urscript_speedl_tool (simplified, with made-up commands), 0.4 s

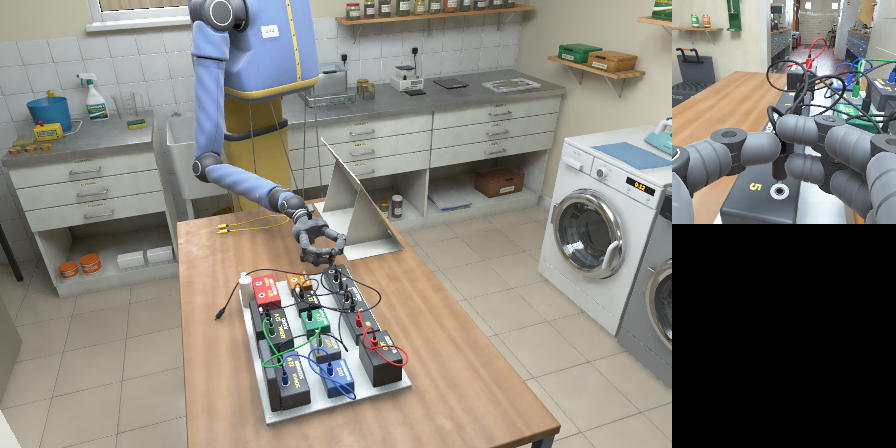R -42 764 1155, 45 16 -88, -89 4 -44, 0, tips 0 -14 159, 15 4 161, -15 12 161. Base. Camera 871, -2 50 87, 100 3 0

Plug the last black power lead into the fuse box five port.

speedl(in_tool([-0.030, -0.001, 0.009, -0.01, -0.06, -0.04]), a=5)
rq_move(255)
set_thumb([0.000, 0.000, 0.000])
set_index([0.000, 0.000, 0.000])
set_middle([0.000, 0.000, 0.000])
set_base([0.000, 0.000, 0.000])
